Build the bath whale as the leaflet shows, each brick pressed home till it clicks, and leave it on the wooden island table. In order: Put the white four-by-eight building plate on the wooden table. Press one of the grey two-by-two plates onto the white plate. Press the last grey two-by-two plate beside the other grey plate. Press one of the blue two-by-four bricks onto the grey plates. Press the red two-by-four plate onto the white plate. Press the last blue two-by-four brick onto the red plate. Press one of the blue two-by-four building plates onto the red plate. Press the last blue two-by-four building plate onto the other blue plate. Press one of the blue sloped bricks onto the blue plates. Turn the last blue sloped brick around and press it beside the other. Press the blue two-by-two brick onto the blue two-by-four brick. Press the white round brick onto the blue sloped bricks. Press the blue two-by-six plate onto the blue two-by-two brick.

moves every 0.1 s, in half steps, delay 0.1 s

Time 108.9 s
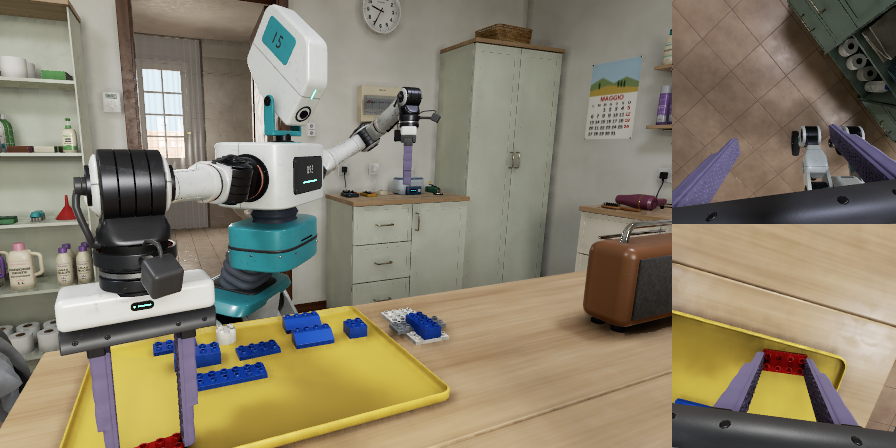C510 R454573343499600500413499450057e417515409 L555526588501600501483501401128e526489650

R500458500
R503450503
R517454520500502500500
R533464538
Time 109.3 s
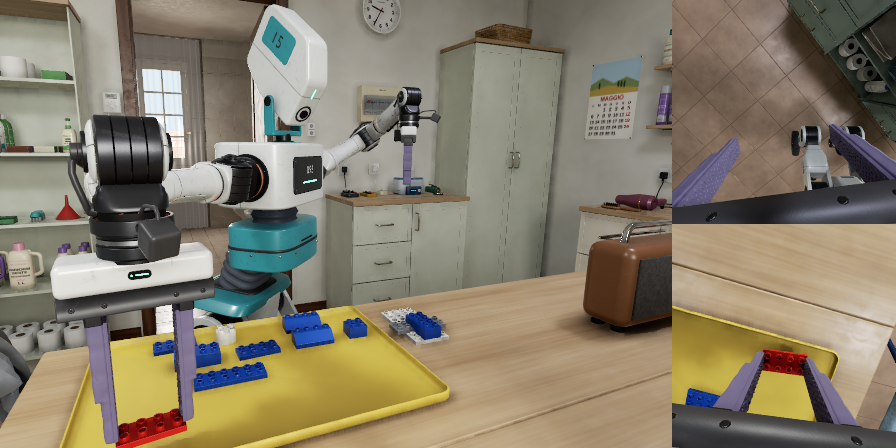C510 R454566343499600500413499450057e419515408 L555526588501600501483501401128e526489650

R542480549500502500500
R547496555502504499500
R547502558503504500500
R547500558
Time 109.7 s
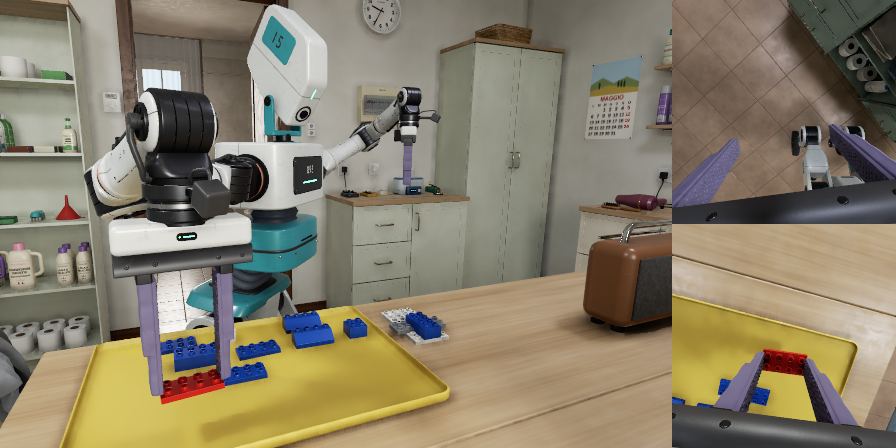C510 R463560353499600499412499452057e416514409 L555526588501600501483501401128e526489650

R547500558502502499500
R548500559502504499500
R547500558
R547500558502502499500
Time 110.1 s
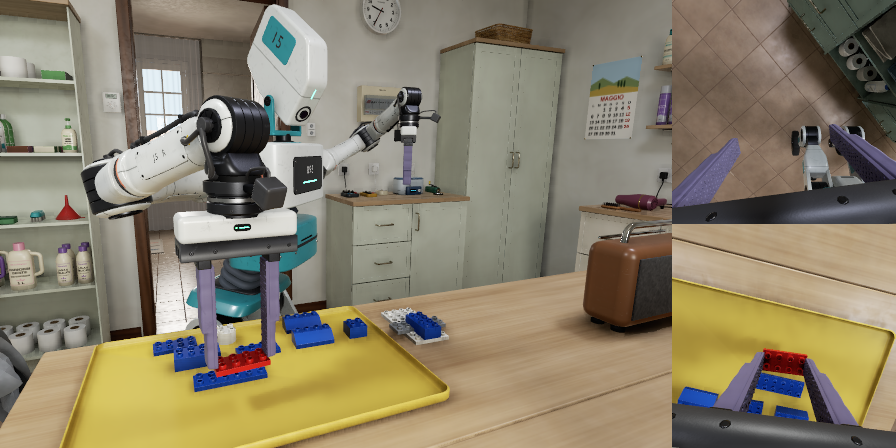C510 R473560366499600499411499455057e415514409 L555526588501600501483501401128e526489650

R545498559502502499500
R544498557502502499500
R545500556503502500500
R545500556503502500500
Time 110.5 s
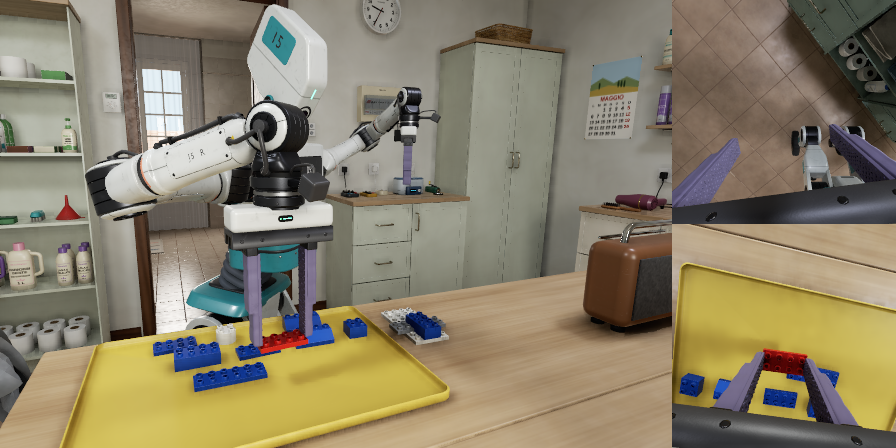C510 R483559379499600499410499456057e417514409 L555526588501600501483501401128e526489650

R547502558500504500500
R549502558
R548502556502502499500
R548502556
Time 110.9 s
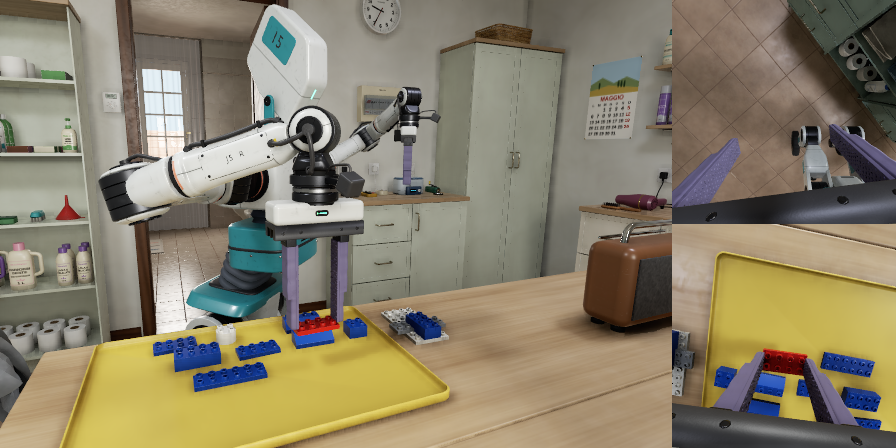C510 R493560390499600499409499458057e424516407 L555526588501600501483501401128e526489650

R548502556502502499500e542504493
R548502556500504500500
R547500558
R547500558500502500500e550502497
